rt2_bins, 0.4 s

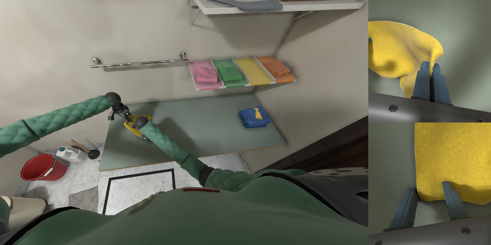R 610 181 774, 6 -1 -100, 98 -17 6, 39. L 715 314 882, 0 -7 -100, 64 76 -6, 3. Base. Head -9 54. Camera 134 -4 1603, 57 -9 -82, -15 -99 1

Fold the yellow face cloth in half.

0 128 128 128 128 128 128 195 128 128 128 128 128 128 254 128 128 128 128 128
